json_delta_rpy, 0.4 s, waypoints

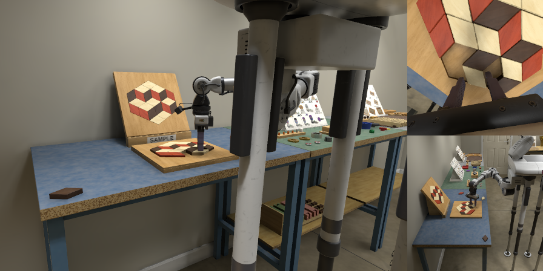R 584 -35 45, 0 0 -100, 87 -50 0, 43. Base. Camera -232 492 300, 81 -54 -21, -55 -84 2

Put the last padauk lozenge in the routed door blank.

{"arm": {"position": {"x": 25.4, "y": -52.5, "z": 30.0}, "rotation": {"roll": -0.2, "pitch": 0.1, "yaw": -0.1}, "grip": 0.47}, "base": {"forward": -0.2, "left": -0.3, "turn_left": 0.0}}
